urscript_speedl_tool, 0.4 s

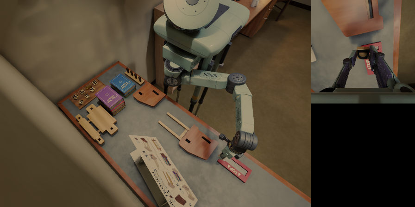R 359 886 217, -1 100 1, 82 0 57, 33. Base. Camera 1004, -1 85 53, 100 2 0

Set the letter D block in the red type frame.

speedl(in_tool([-0.237, 0.133, 0.063, -0.01, -0.01, -0.39]), a=5)
rq_move(209)
set_base([0.000, 0.000, 0.000])
